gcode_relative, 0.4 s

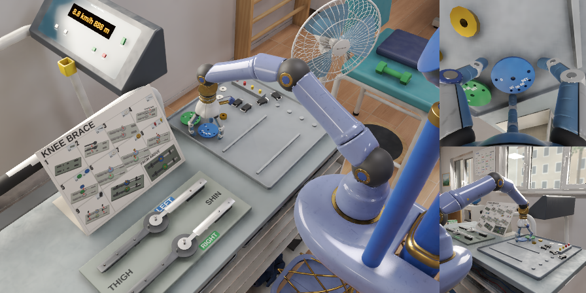R 657 20 21, 0 0 -100, -50 87 0, 94, tips 0 -55 146, 48 27 147, -47 27 146. Base. Camera -123 888 1138, 44 -53 -72, -76 -65 1

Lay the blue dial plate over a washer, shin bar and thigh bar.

G91 G1 X0.0 Y0.0 Z0.0 A0.0 B0.0 C0.0 S82.8
M100 (thumb) 0.0 5.5 0.0
M100 (index) -3.7 -1.6 0.0
M100 (middle) 5.4 -3.1 0.0
